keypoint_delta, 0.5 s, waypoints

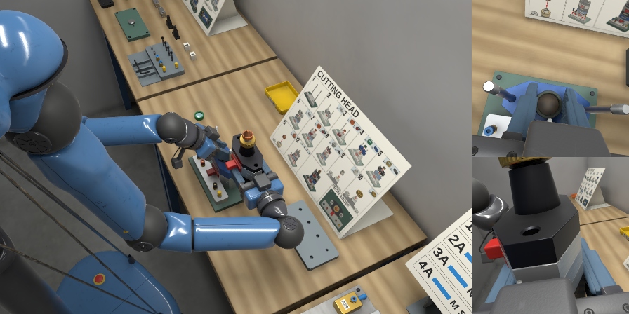R 24 877 666, -43 2 90, 90 0 43, 60. L -32 976 786, 58 76 27, 43 0 -90, 32. Base. Camera 1105, 0 79 62, 100 0 0

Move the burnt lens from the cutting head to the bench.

R499497500508500503490500495 L440466476485499532512499474 B500500500
